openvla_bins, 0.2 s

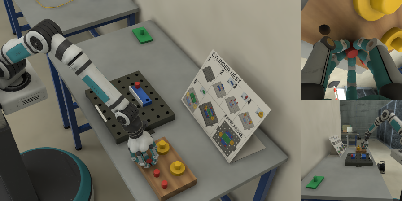R -7 245 1595, 32 78 53, 35 42 -83, 22, tips 0 -20 147, 17 -6 147, 11 15 148, -11 15 147, -19 -6 147. Base. Camera 1372, 0 -70 -71

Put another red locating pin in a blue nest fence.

128 128 128 128 128 128 7 128 137 123 116 132 120 121 118 120 135 118 120 141 133 120 128 128 128
